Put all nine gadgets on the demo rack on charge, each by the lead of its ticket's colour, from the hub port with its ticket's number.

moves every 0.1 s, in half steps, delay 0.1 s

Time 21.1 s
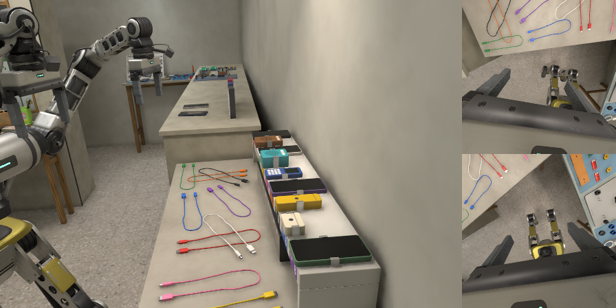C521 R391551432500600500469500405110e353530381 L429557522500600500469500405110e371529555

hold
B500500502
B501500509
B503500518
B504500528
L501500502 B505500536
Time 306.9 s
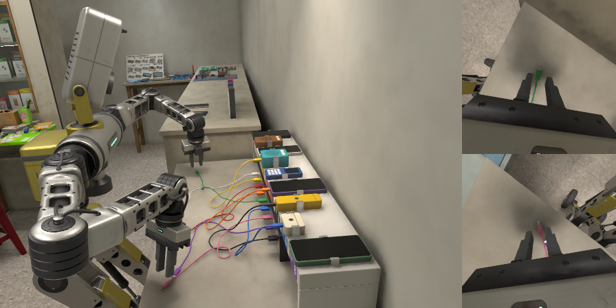C521 R449643416483597480422500563025e424582365 L453644584489595529594500535027e407576615

hold
hold
R500506500e497514499 L500504500e496514501
R500512500 L501510502
R500518500 L501518502
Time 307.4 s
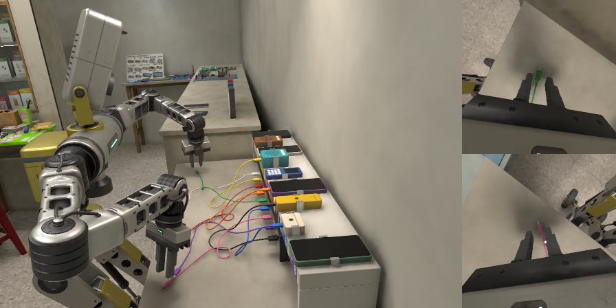C521 R449644416483597480422500563025e424584364 L453645584489595529594500534027e406578615

R500524500 L501522502
R500530500 L498528501500502500500
R501530502 L500526500
R501524502 L500520500
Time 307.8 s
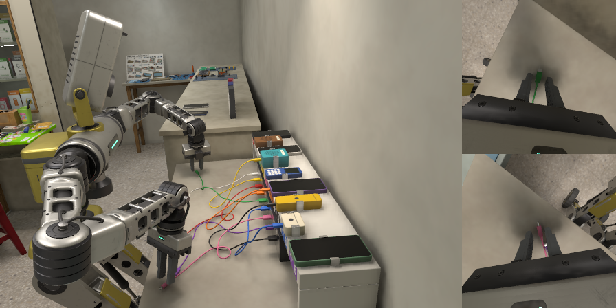C521 R449650417483597480422500563025e425585365 L453650584490595529594500533027e407579615

R500516500 L501514502
hold
hold
hold
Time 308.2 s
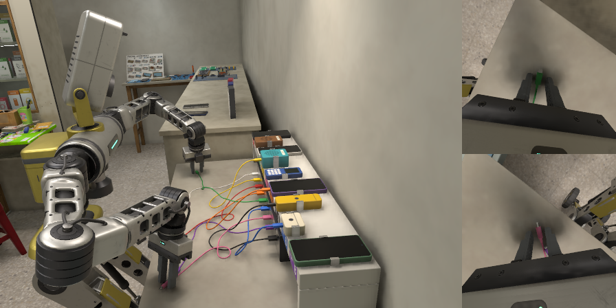C521 R449652417483597480422500563025e425586365 L453652584490595529594500533027e407580615

R500500500499500498475 L500500500500500500473
hold
R500500500500500500500
hold
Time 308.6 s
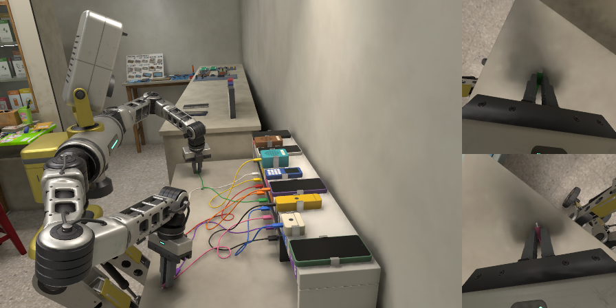C521 R449652417484597480422500563009e425586365 L453652584490595529594500533011e407580615

hold
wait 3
R501490502500504500500
R503476501500508500500
R504456505500516500500
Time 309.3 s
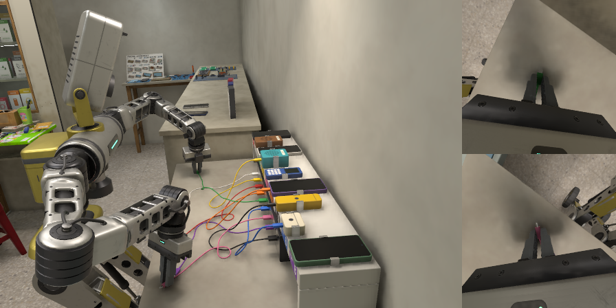C521 R449650417483597480424500565009e425585365 L453652584490595529594500533011e407580615

R504440507500522500500
R508430510501530502500
R509430514501536502500
R509440516500536500500
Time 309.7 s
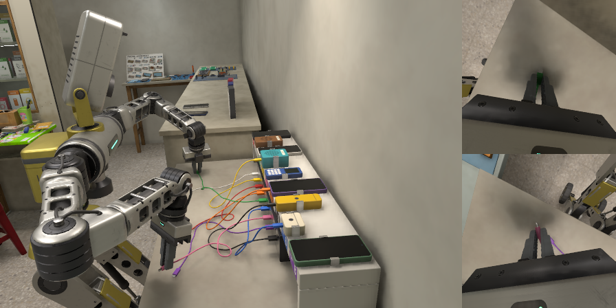C521 R451636419479597485439500579009e425582365 L453652584490595529594500533011e407580615

R508454516500536500500
R508462518501538502500
R509464520501538502500e515484508
R511466521500536500500
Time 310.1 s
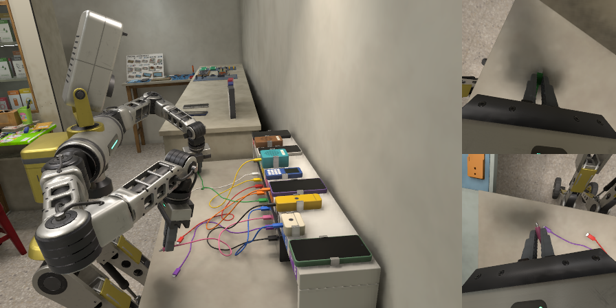C521 R453625423475597492466499594009e428580367 L453652584490595529594500533011e408579615

R511470521500536500500
R509470522500536500500
R509468522500538500500
R509470522500538500500
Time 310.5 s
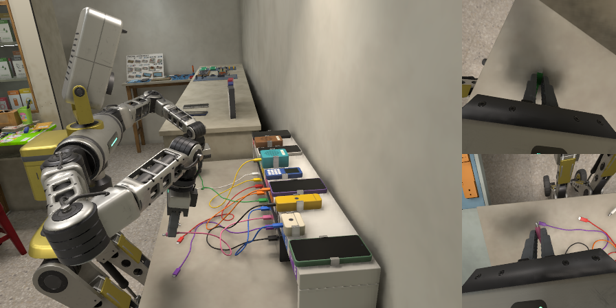C521 R455619428474597499493499600009e431578368 L453652584490595529594500533011e408579615

R512474523500536500500
R513478525500536500500e512486511
R513480525500536500500
R513480525500538500500
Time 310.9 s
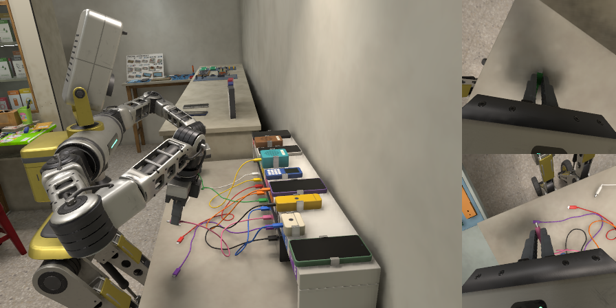C521 R458615433475597505517500599009e434575370 L453652584490595529594500533011e407580615

R513482527500538500500
R513486527500536500500
R513488527500536500500
R513490527500538500500
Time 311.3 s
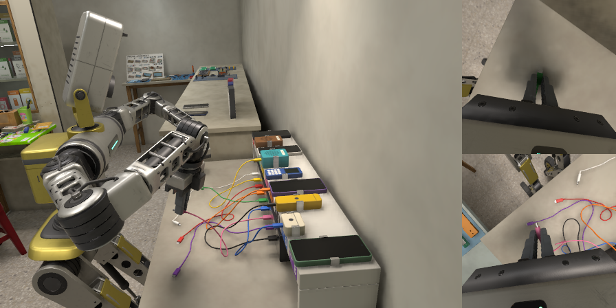C521 R460612438477597511543500590009e436574372 L453652584490595529594500533011e407580615

R515492527500538500500
R515494527500536500500
R515496527500536500500
R516496528500536500500e509488508
